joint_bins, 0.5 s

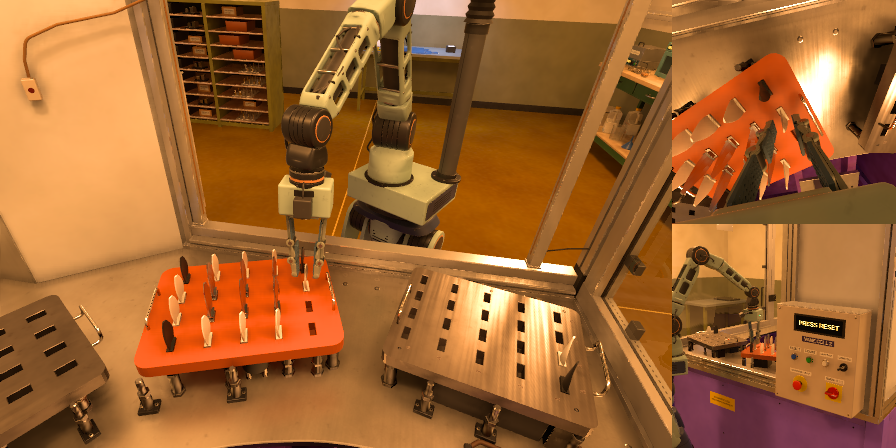R joints -17 22 -7 105 7 47 -28, 516 110 151, 10 7 -99, -55 83 0, 30. Torso joints 421. Base. Camera 946 520 637, -66 -52 -54, -63 77 3

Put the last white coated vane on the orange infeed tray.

105 113 129 119 118 151 173 55 128 128 128 128
